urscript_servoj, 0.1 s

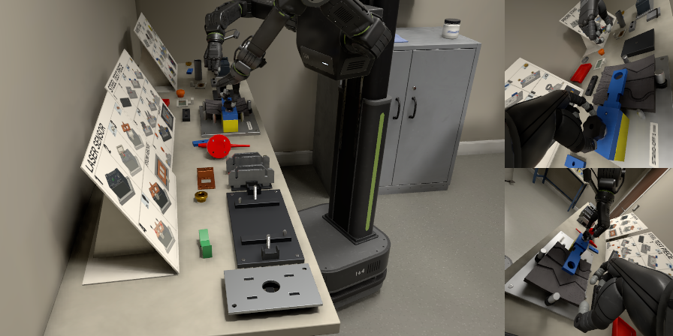R joints 115 85 -118 129 100 -51 -18, 398 -246 136, 0 -1 -100, 53 85 -1, 20, tips 13 17 90, 14 62 92, 5 37 62, -8 34 56, -18 33 50. L joints 131 9 -146 114 62 -3 68, 456 -22 108, -1 -1 -100, -49 87 0, 18, tips 2 -18 105, 24 -59 105, 5 -38 59, -8 -33 54, -18 -33 48. Torso joints 681. Base. Camera 1083 1339 644, -41 -78 -47, -89 47 0
servoj([2.0143, 1.4751, -2.0598, 2.2526, 1.7515, -0.8884, -0.3094]) # right
rq_move(191) # right
set_thumb([0.013, 0.017, 0.090]) # right
set_index([0.014, 0.062, 0.092]) # right
set_middle([0.005, 0.037, 0.062]) # right
set_ring([-0.008, 0.034, 0.056]) # right
set_little([-0.018, 0.033, 0.050]) # right
servoj([2.2781, 0.1530, -2.5421, 1.9817, 1.0860, -0.0571, 1.1845]) # left
rq_move(199) # left
set_thumb([0.002, -0.018, 0.105]) # left
set_index([0.024, -0.059, 0.105]) # left
set_middle([0.005, -0.038, 0.059]) # left
set_ring([-0.008, -0.033, 0.054]) # left
set_little([-0.018, -0.033, 0.048]) # left
set_torso([0.681])
set_base([0.000, 0.000, 0.0000])

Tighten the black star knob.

servoj([2.0140, 1.4748, -2.0599, 2.2517, 1.7521, -0.8881, -0.3103]) # right
set_little([-0.017, 0.033, 0.050]) # right
servoj([2.2775, 0.1511, -2.5434, 1.9796, 1.0860, -0.0546, 1.1841]) # left
rq_move(254) # left
set_thumb([0.001, -0.034, 0.104]) # left
set_index([0.024, -0.047, 0.103]) # left
set_ring([-0.008, -0.033, 0.053]) # left
